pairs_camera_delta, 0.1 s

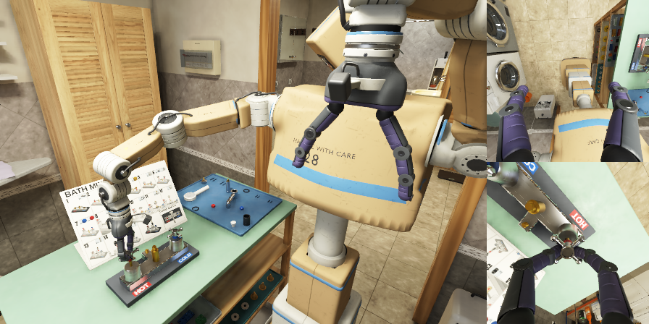R -365 291 850, -1 92 40, 9 40 -91, 14, tips 0 -16 145, 0 15 145. L 145 15 374, -2 92 39, -78 -26 57, 126, tips 0 75 146, 0 -74 147. Base. Camera 759, 1 -91 -40

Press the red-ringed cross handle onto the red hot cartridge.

R: position x=+0 y=+5 z=+1 rotation rx=+0.0 ry=-0.1 rz=+0.0 grip=-14 thumb thumb_x=+0 thumb_y=+25 thumb_z=-13 index index_x=+0 index_y=-36 index_z=-21 | L: position x=+0 y=+0 z=+0 | base forward=+0 left=+0 turn_left=+0.0
